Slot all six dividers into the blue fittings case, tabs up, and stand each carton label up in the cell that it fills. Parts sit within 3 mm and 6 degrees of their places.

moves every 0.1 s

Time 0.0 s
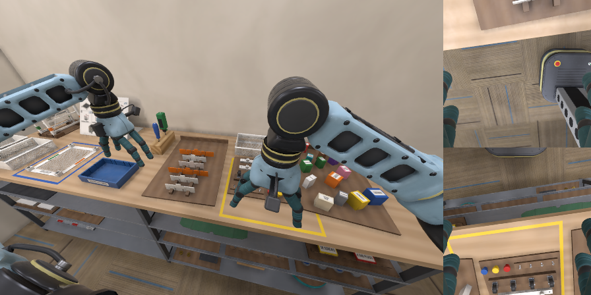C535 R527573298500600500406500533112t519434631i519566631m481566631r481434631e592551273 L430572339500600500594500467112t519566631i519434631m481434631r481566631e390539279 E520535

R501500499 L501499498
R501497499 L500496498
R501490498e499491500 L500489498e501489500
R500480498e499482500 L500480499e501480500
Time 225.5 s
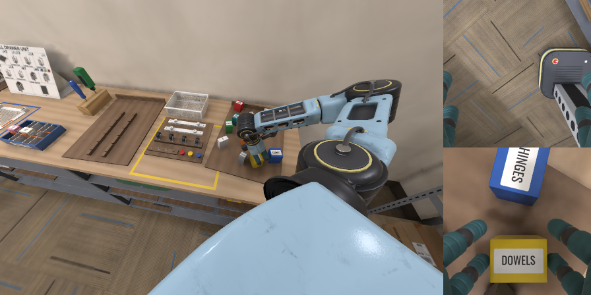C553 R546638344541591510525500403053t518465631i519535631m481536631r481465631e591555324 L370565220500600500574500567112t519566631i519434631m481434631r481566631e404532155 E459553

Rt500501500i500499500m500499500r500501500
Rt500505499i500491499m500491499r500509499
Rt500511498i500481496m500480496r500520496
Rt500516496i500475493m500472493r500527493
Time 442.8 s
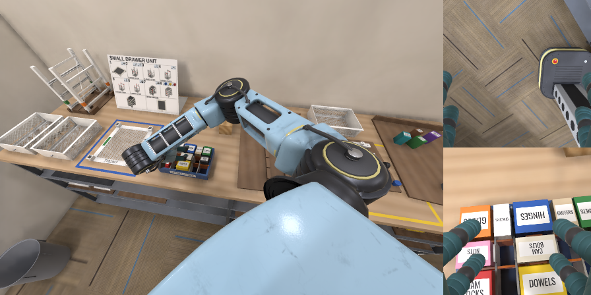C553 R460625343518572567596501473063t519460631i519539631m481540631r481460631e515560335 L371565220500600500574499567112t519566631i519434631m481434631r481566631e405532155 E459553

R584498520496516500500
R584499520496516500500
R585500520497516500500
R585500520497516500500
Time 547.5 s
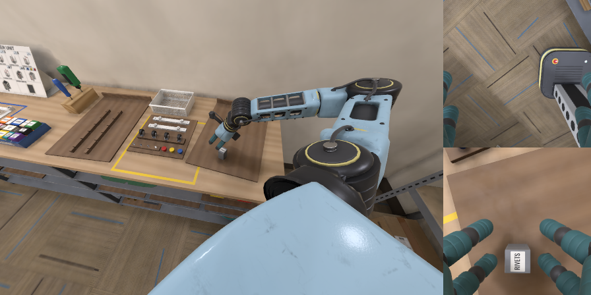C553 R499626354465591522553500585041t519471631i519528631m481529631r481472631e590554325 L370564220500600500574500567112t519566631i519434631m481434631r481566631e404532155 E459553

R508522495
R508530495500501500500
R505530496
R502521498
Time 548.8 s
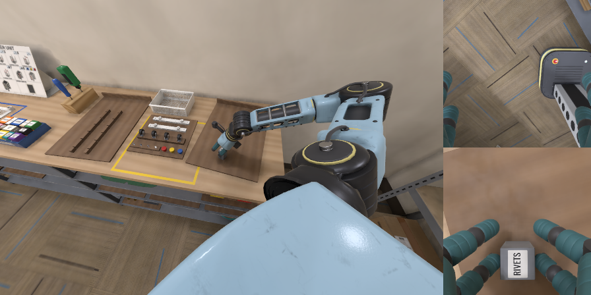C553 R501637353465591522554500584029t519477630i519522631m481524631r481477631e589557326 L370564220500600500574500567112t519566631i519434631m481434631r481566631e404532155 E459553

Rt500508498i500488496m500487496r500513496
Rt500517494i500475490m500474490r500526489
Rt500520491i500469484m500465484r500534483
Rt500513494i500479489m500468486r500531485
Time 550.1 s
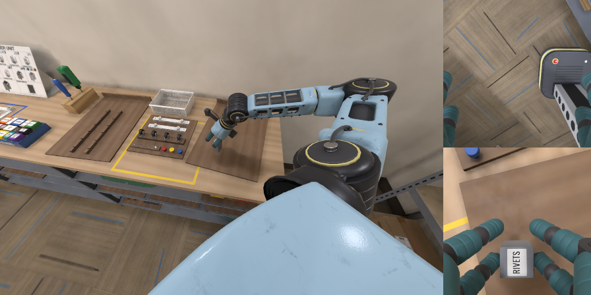C553 R493620353463591521550500587022t519481631i519519631m481522632r481477632e587556328 L370564220500600500574500567112t519566631i519434631m481434631r481566631e404532156 E459553

R429481501500487500500m500491497r500509497
R425491501500486500500r500509497e435522530
R423496500500486501500m500490497r500510497e429517525
R424498500500486501500m500490497
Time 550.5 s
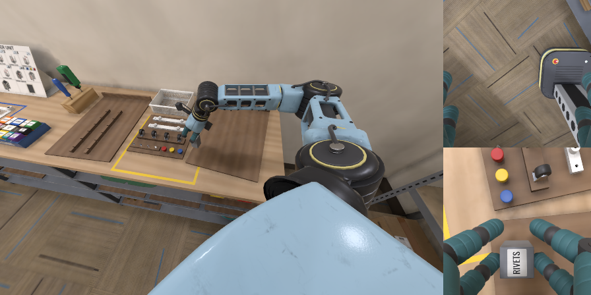C553 R468615353461591514535501594022t519481631i519519631m481522632r481477632e566563338 L370564220500600500574500567112t519566631i519434631m481434631r481566631e404532155 E459553

R427499500501486501500r500511497
R437499500501488501500m500489496r500512496
R452500500501491501500
R469500500501494501500m500488496r500513496
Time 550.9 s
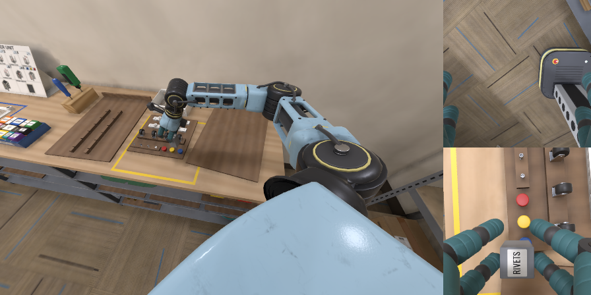C553 R446615353460591508521501598022t519481631i519519631m481522632r481478632e545566341 L370564220500600500574500567112t519566631i519434631m481434631r481566631e405532155 E459553

R485500500r500513496
Rm500487496
Rm500486495r500514495
hold
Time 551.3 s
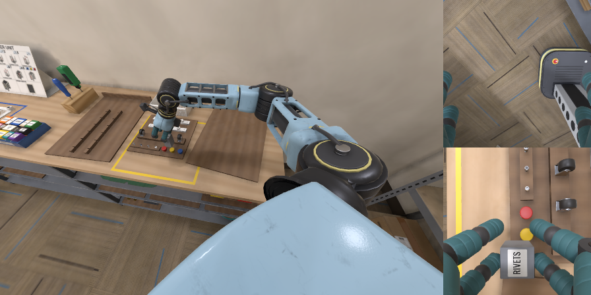C553 R442615353459591507518500598022t519481631i519519631m481522632r481478632e541567340 L370564220500600500574500567112t519566631i519434631m481434631r481566631e404532155 E459553

Rm500485495r500515495
hold
Rm500484495r500516495 B502502500
B507505500
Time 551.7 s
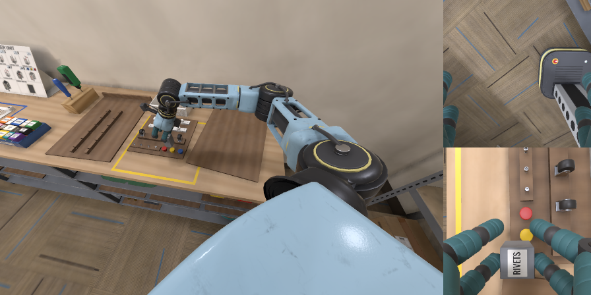C553 R441615353459591508518500598022t519481631i519519631m481522631r481478631e541567340 L370564220500600500574500567112t519566631i519434631m481434631r481566631e404532155 E459553

Rm500483495r500517495 B512509500
Rm500483494r500517494 B516513500
Rr500518494 B521517500
Rm500482494 B525520500
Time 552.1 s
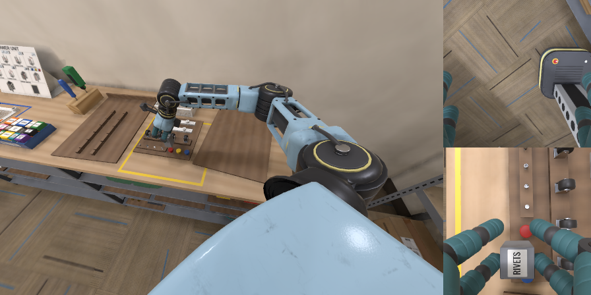C553 R441615353459591507518500598022t519481631i519519631m481522631r481478631e542567340 L370564220500600500574500567112t519566631i519434631m481434631r481566631e406532155 E458553

Rr500519494 B529523500
Rm500481494 B534527500
B538530500
Rm500480493r500520493 B541533500
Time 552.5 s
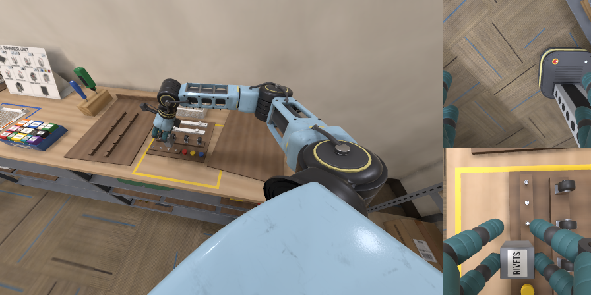C553 R441615353459591508518500598022t519481631i519519631m481522632r481478632e540567340 L370564220500600500574500567112t519566631i519434631m481434631r481566631e404532155 E458553

B544535500
Rm500479493r500521493 B547537500
B550539501
Rm500478492r500522492 B552542501
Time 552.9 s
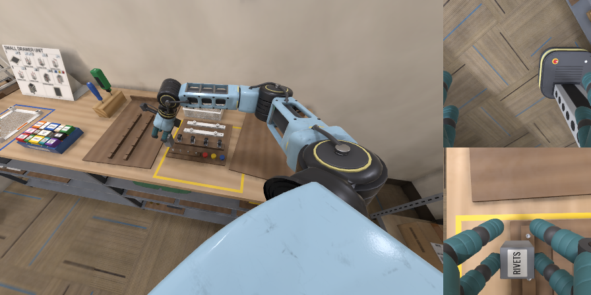C553 R441615353459591508518500598022t519481631i519519631m481522632r481478632e544567340 L370564220500600500574500567112t519566631i519434631m481434631r481566631e407532155 E459553

B554543500
B556544500
Rm500477492r500523492 B557545500
Rm500477491r500523491 B557546500
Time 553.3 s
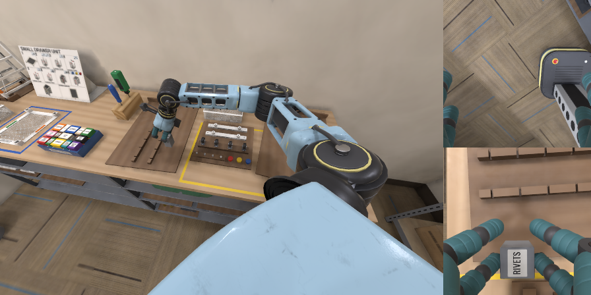C553 R442615353459591508518500598022t519481631i519519631m481522632r481478632e545567340 L370564220500600500574500567112t519566631i519434631m481434631r481566631e408532154 E459553

B558546500
Rm500476491r500524491 B558546500
B557546500
Rm500475490r500525490 B556545500
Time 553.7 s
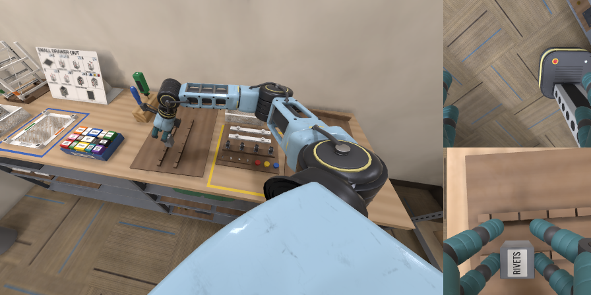C553 R442615353459591508518500598022t519481631i519519631m481522632r481478632e545567340 L370564220500600500574500567112t519566631i519434631m481434631r481566631e408532154 E459553

B556544501
B554543501
Rm500474490r500526490 B552541500
Rr500526489 B549539500
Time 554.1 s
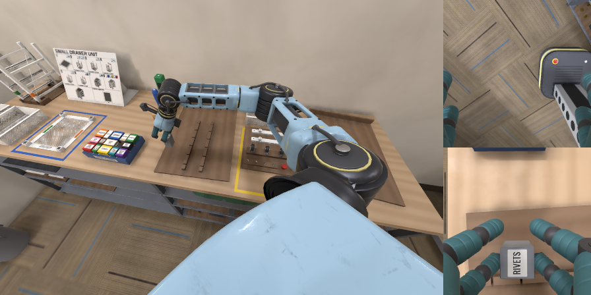C553 R442615353459591508518500598022t519481631i519519631m481522632r481478632e545567340 L371564220501600500574500567112t519566631i519434631m481434631r481566631e408532154 E459553

Rm500473489 B547537500
Rr500527489 B544535500
Rr500527488 B540532500
Rr500528488 B536529500
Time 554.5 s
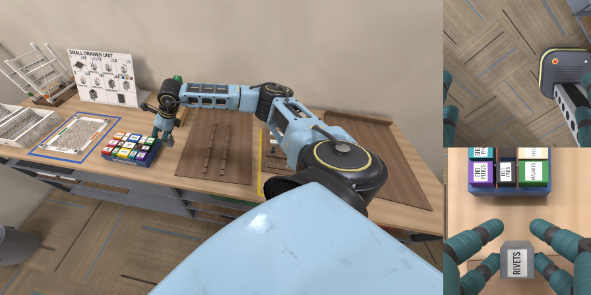C553 R442615353459591508518500598022t519481631i519519631m481521632r481478632e544567340 L371565220501600500574500567112t519566631i519434631m481434631r481566631e408532154 E459553

Rm500472488 B533526500
B529523500
Rr500529487 B525519500
Rm500471488 B520516500
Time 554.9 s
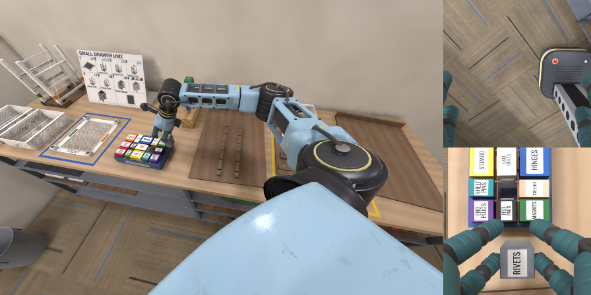C553 R442615353459591508518500598022t519481631i519519631m481521632r481479632e543567340 L371564220501600500574499567112t519566631i519434631m481434631r481566631e406532155 E459553

Rm500471487 B515512500
Rr500530487 B510508500
Rm500470487r500530486 B506505500
hold
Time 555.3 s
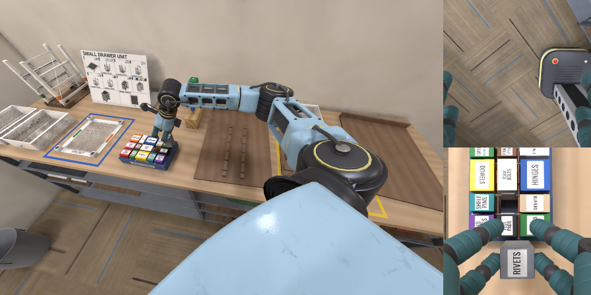C553 R442615353459591508518500598022t519481631i519519631m481521632r481479632e542567340 L371564220500600500574500567112t519566631i519434631m481434631r481566631e405532155 E459553

Rm500470486r500531486
Rm500469486
Rr500531485
hold
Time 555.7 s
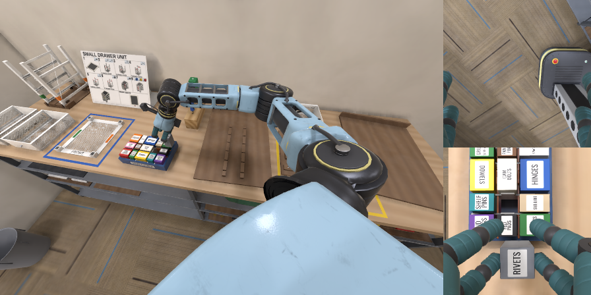C553 R442615353459591508518500598022t519481631i519519631m481521632r481479632e541567340 L370564220500600500574500567112t519566631i519434631m481434631r481566631e404532155 E459553

Rm500468485r500532485
hold
Rr500532484
Rm500467484r500533484
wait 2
R489499499m500466484
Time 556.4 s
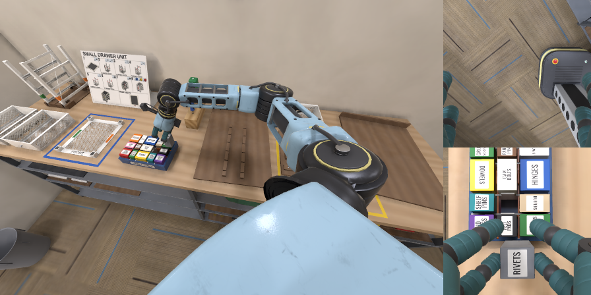C553 R442615353459591508518500598022t519481631i519519631m481521632r481479632e541567340 L370564220500600500574500567112t519566631i519434631m481434631r481566631e404532155 E459553

R475499499m500466483r500534483
R457503498
R448509498
R456517498m500465483
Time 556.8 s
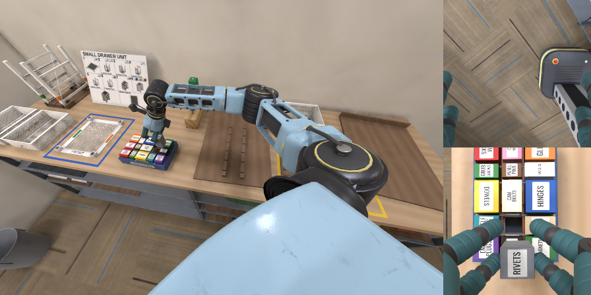C553 R430616353459591507518501598022t519481631i519519631m481521632r481479632e528567338 L370564220500600500574500567112t519566631i519434631m481434631r481566631e404532155 E459553

R473521498m500465482r500535482
R489517499
hold
Rm500464481r500536481
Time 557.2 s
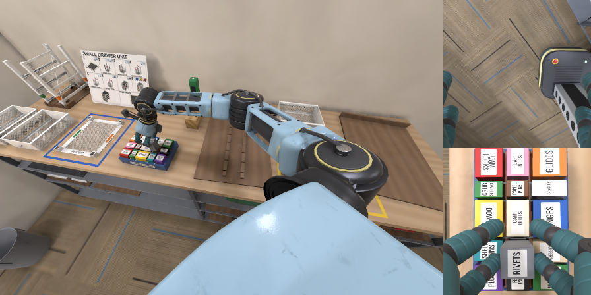C553 R423622352459591507518500598022t519481631i519519631m481521632r481479631e521569335 L371564220500600500574500567112t519566631i519434631m481434631r481566631e405532155 E459553

hold
hold
R501500499t500496500i500504500m500467482r500533482
R501502499501501499500
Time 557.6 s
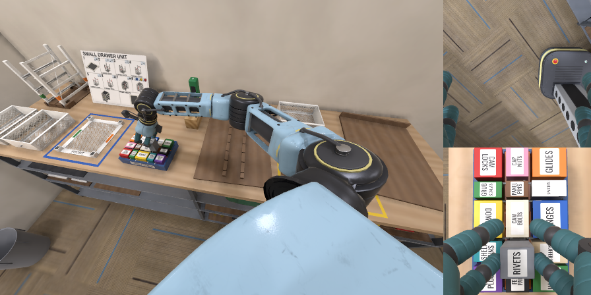C553 R422622352459591508518500598023t519480631i519519631m481521631r481479631e521569335 L370564220500600500574500567112t519566631i519434631m481434631r481566631e405532155 E459553

R502504499502501498500
R502505500m500468483r500532483
R502506500
R501507500m500469483r500531483
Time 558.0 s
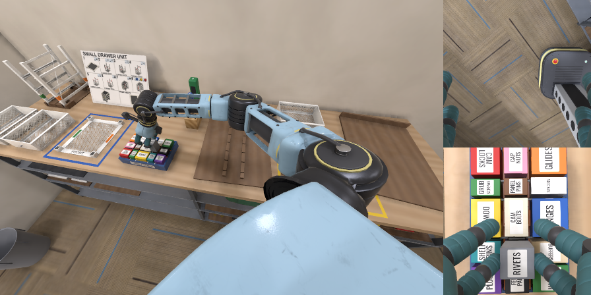C553 R423624352460591509519498598030t519477631i519523631m481521631r481479631e520570335 L370564220500600500574500567112t519566631i519434631m481434631r481566631e405532155 E459553

R501507499r500531484
R502507499m500469484
R502506500r500530484
R502506500m500470485
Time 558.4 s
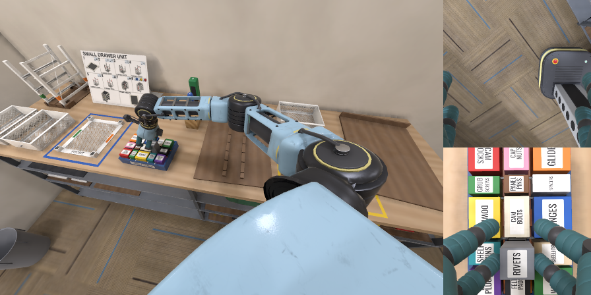C553 R423627352461591509519498598030t519477631i519523631m481521631r481479631e520571334 L370564220500600500574500567112t519566631i519434631m481434631r481566631e405532155 E459553

R501506500r500530485
R501507500
R501507500
R502507500m500471486r500529486
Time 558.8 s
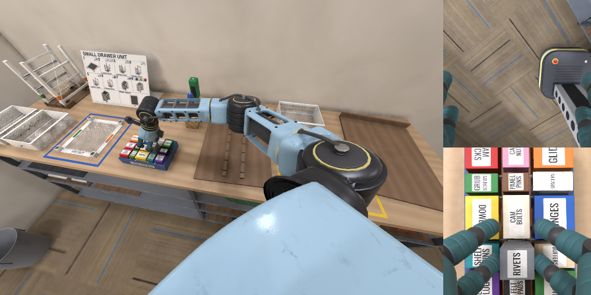C553 R422629352461591510519498598030t519477631i519523631m481521631r481479630e520572334 L370564220500600500574500567112t519566631i519434631m481434631r481566631e405532155 E459553

R502506499
R502506499
R501506500
R501506500m500472487r500529487
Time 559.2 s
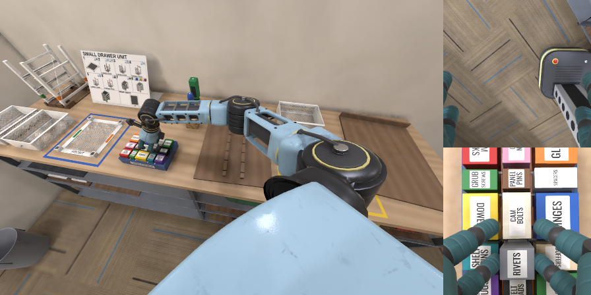C553 R423632352461591509519498598030t519477631i519523631m481521631r481479630e520573334 L370564220500600500574500567112t519566631i519434631m481434631r481566631e405532155 E459553

R501506500r500528487
R502506500
R502505500m500473487
Rr500528488
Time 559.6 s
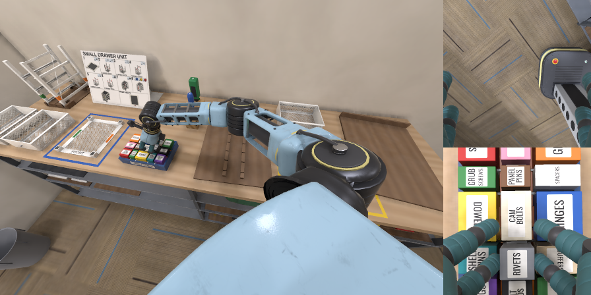C553 R423634353460591510519498598030t519477631i519523631m481521631r481479630e519574333 L370564220500600500574500567112t519566631i519434631m481434631r481566631e405532155 E459553

Rm500473488r500527488
hold
Rm500474488
Rr500527489
R501500500m500474489r500526489
hold
Rr500526490
Rm500475489
Rr500525490
Rm500475490
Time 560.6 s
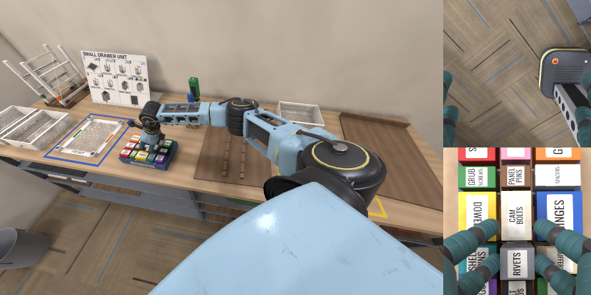C553 R422634353461591509519498598030t519477631i519523631m481522631r481479631e519574333 L370564220500600500574500567112t519566631i519434631m481434631r481566631e404532155 E459553

hold
Rm500476490r500525491
Rt500494500i500506500m500481492r500519493
Rt500482500i500518500m500494496r500506497
Rt500480500i500521500m500502498r500498499
Ri500516500m500505499r500494500
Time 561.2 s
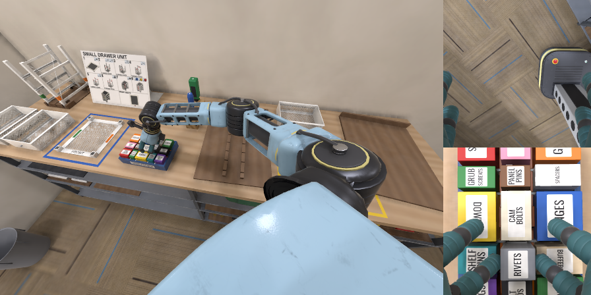C553 R422634353461591509519498598056t519463631i519535632m481523630r481478630e519574333 L370564220500600500574500567112t519566631i519434631m481434631r481566631e404532155 E459553

Rm500508500r500490500
Rm500511501r500487501
Rm500515502r500484501
Rm500514502r500484501
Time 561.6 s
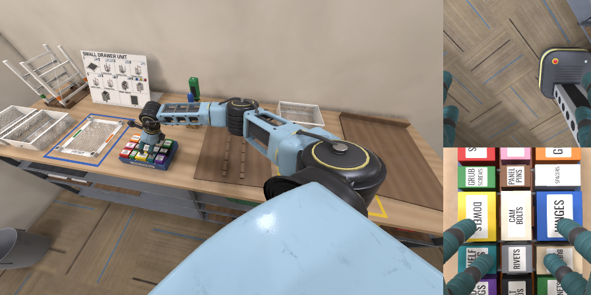C553 R422634353461591509519498598071t519456631i519543631m481536631r481466630e519574333 L370564220500600500574500567112t519566631i519434631m481434631r481566631e404532155 E459553

Rm500510501r500485501
Rr500487500
Rr500489500
hold
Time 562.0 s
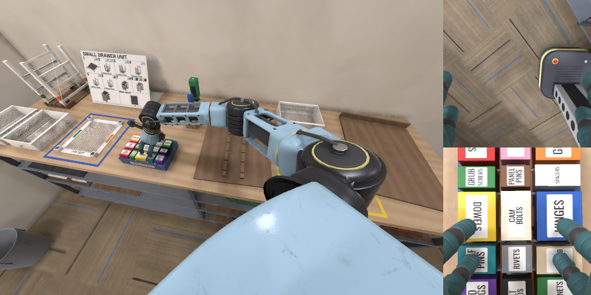C553 R422634353461591509519498598071t519456631i519543631m481543631r481455631e519573333 L370564220500600500574500567112t519566631i519434631m481434631r481566631e404532155 E459553

hold
hold
R502497499r500499500
R502488499
R502476500r500503500
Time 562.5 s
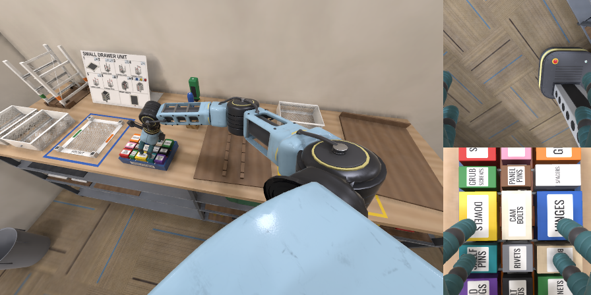C553 R423633352461591509519498598071t519456631i519543631m481543631r481451631e519573333 L370564220500600500574500567112t519566631i519434631m481434631r481566631e405532155 E459553

R506457500r500504500
R513442499499500500500r500505500
R523435497
R531437496498500500500
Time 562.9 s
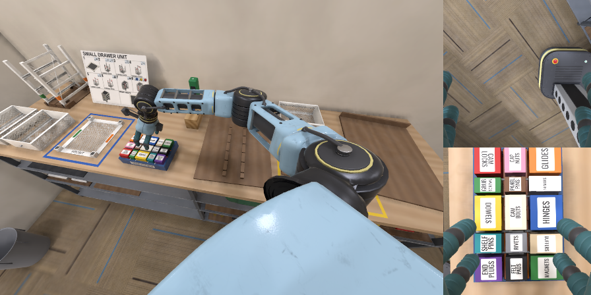C553 R426616352460591509519498598071t519456631i519543631m481543631r481455631e524567337 L371564220500600500574500567112t519566631i519434631m481434631r481566631e405532155 E459553

R531450496
R526464497
R516480498
hold
